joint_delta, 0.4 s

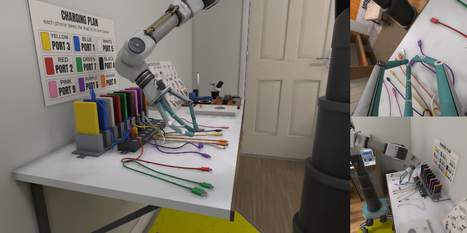R joints 69 18 -113 75 110 -86 43, 373 -116 62, -67 -12 -73, 72 13 -68, 15, tips 0 -6 200, 16 9 200, -16 9 200. Torso joints 520. Base. Camera 214 562 286, 30 -92 -25, -95 -30 -2

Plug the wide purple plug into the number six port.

R511449455539430468419499t500500500i500500500m500500500 B500500500
